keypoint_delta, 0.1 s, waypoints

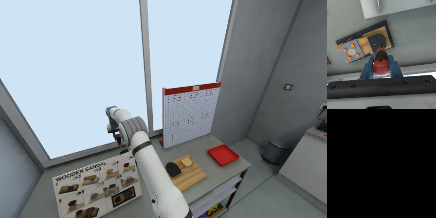R -340 558 657, 0 100 1, -93 1 -36, 31. Base. Camera 843, 0 43 90, 100 0 0

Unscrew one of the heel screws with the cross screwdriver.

R500503500490500498510500501 B499500500
